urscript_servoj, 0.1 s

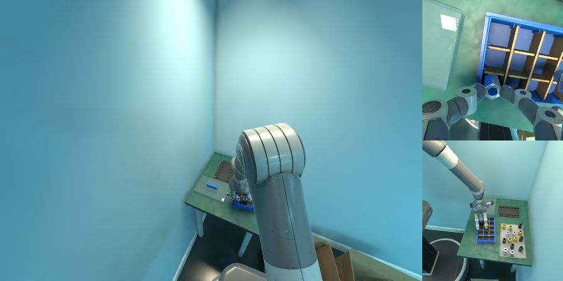R joints -41 32 -20 118 3 39 82, 491 175 868, 1 -6 -100, 18 -98 6, 18, tips 0 -22 176, 30 95 176, 0 20 178, -30 102 174. Torso joints 755. Base. Camera 22 184 1637, 75 25 -62, 32 -95 0
servoj([-0.7240, 0.5512, -0.3561, 2.0596, 0.0584, 0.6833, 1.4323])
rq_move(225)
set_thumb([0.000, -0.022, 0.176])
set_index([0.030, 0.095, 0.176])
set_middle([0.000, 0.020, 0.178])
set_ring([-0.030, 0.102, 0.174])
set_torso([0.755])
set_base([0.000, 0.000, 0.0000])

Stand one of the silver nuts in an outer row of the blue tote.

servoj([-0.7183, 0.5629, -0.3496, 2.0617, 0.0715, 0.6641, 1.4319])
rq_move(249)
set_thumb([0.000, -0.010, 0.171])
set_index([0.030, 0.096, 0.176])
set_middle([0.000, -0.001, 0.170])
set_ring([-0.030, 0.108, 0.170])
set_base([0.000, 0.000, 0.0004])
